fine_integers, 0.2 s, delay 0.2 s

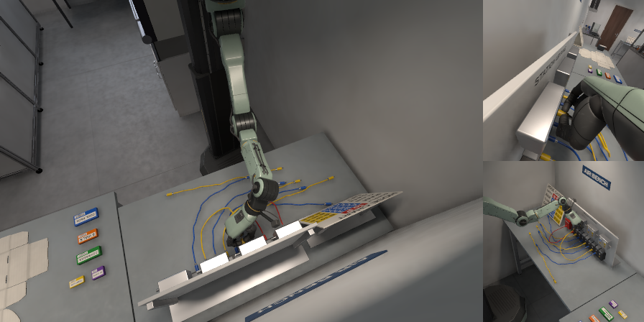R 761 -340 1048, 33 -3 -94, -19 -98 -3, 0, tips 21 45 128, 25 69 132, 8 54 75, -13 51 67. Base. Camera 897 -413 1968, -42 24 -87, 51 86 -1
76117,-33981,104841,30807,-2970,5269,0,2149,4469,12842,2477,6916,13168,778,5427,7549,-1345,5143,6685,0,0,0

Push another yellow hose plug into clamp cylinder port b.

76041,-33817,104926,30806,-2929,5267,179,2140,4156,12840,2394,7247,13125,779,5427,7499,-1344,5170,6637,2,0,-2
